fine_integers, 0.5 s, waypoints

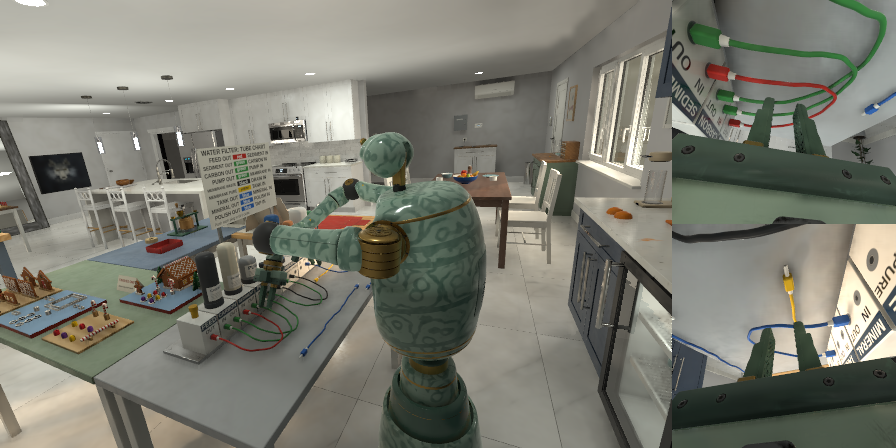R 538 -261 102, 1 -50 -86, 100 0 1, 24. L 539 119 102, 1 50 -86, -100 1 -1, 24. Base. Camera -143 896 654, 42 -87 -27, -91 -42 -8
53823,-26062,10203,19238,19201,-5129,2396,53876,11893,10204,-19175,19229,5077,2395,0,0,0

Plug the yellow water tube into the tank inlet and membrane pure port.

53777,-26234,10150,19249,19211,-5107,2396,53791,11752,10212,-19160,19214,5090,2395,-33,-11262,-14
